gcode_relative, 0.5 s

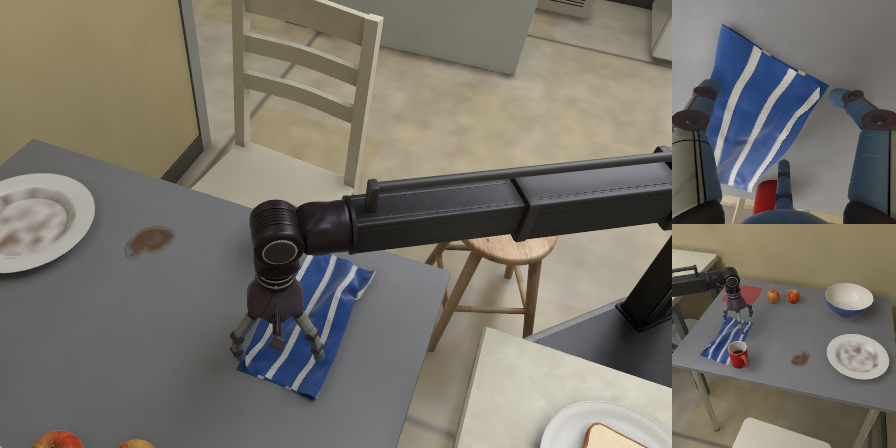R 933 -191 51, 5 2 -100, 67 -74 2, 135, tips 0 -82 147, 55 31 147, -70 40 146. Camera 1090 312 897, -31 -60 -73, -91 41 5

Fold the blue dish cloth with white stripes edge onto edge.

G91 G1 X0.0 Y0.1 Z-13.0 A0.0 B0.0 C0.0 S134.6
